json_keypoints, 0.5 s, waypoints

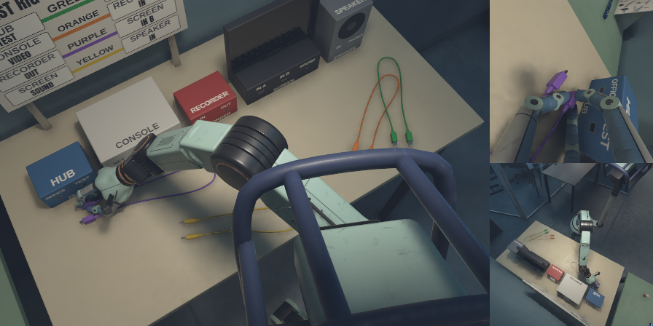R 592 353 19, 32 72 -61, 92 -7 40, 12, tips 0 -12 146, 13 8 147, -12 8 146. Base. Camera 11 304 1113, 34 -26 -90, -65 -76 -2
{"arm": {"points": [554.3, 265.6, 92.7, 577.9, 353.6, 12.9, 606.9, 351.4, 25.5], "thumb": [0.0, -12.0, 146.3], "index": [12.9, 7.8, 146.6], "middle": [-11.9, 8.3, 146.0]}, "base": [0.0, 0.0, 0.000]}

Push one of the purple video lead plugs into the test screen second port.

{"arm": {"points": [553.7, 265.5, 101.8, 582.5, 352.8, 23.9, 600.8, 351.5, 31.8], "thumb": [0.0, -2.0, 141.3], "index": [-2.1, -1.3, 138.6], "middle": [0.3, -0.8, 139.0]}, "base": [-0.2, 0.1, 0.000]}
